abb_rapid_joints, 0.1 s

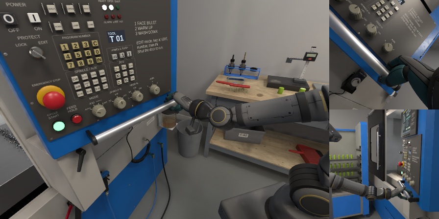R joints -42 -15 6 130 45 -29 -38, 418 305 1169, 68 35 -64, 57 29 76, 4, tips 13 35 104, 17 52 105, 4 50 105. Torso joints 530. Camera -85 449 1465, 83 -21 -51, -26 -96 -3
MoveAbsJ [-41.9,-15.0,5.6,130.4,44.6,-29.2,-37.8], vmax, fine, tool0;
g_MoveTo 3.7;
Set_thumb [13.1,35.1,103.6];
Set_index [16.8,52.5,105.0];
Set_middle [3.9,50.3,105.1];
Set_torso [529.9];

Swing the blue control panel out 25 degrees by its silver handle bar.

MoveAbsJ [-41.6,-19.9,13.9,133.6,64.1,-36.2,-51.8], vmax, fine, tool0;
g_MoveTo 0.0;
Set_thumb [18.0,65.9,85.1];
Set_index [16.8,28.5,94.2];
Set_middle [3.8,39.7,99.6];
